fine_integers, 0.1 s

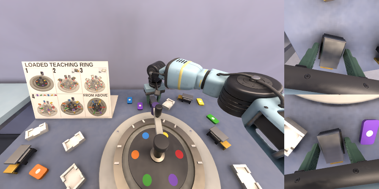R 631 -68 31, -1 0 -100, -25 97 0, 55. L 192 497 31, -1 -1 -100, -44 -90 1, 55. Base. Head 0 41. Camera 214 0 450, 75 0 -66, 0 -100 0
63089,-6772,3102,3901,-31115,-49,5494,19155,49703,3133,30554,-7007,-92,5494,0,0,0,7,7224

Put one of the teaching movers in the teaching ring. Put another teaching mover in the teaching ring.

63096,-6744,3164,3907,-31126,-60,3900,19156,49686,3140,30583,-6998,-44,3800,6,3,-1,30,7224
